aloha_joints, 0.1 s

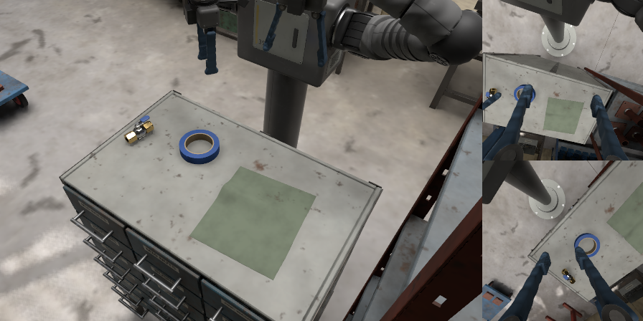R joints 114 27 -77 111 -108 130 -100, 374 -62 214, 0 0 -100, 60 80 0, 54. L joints 126 41 -75 119 -98 138 -137, 305 150 280, 0 0 -100, -12 99 0, 124. Camera 1036 476 778, -56 -36 -75, -55 83 1
[2.192, 0.718, -1.301, 2.070, -1.708, 2.401, -2.390, 1.00, 1.989, 0.475, -1.342, 1.942, -1.879, 2.269, -1.743, 0.44]

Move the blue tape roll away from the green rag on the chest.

[2.192, 0.719, -1.300, 2.070, -1.707, 2.400, -2.390, 1.00, 1.905, 0.453, -1.342, 1.948, -1.953, 2.252, -1.516, 0.44]
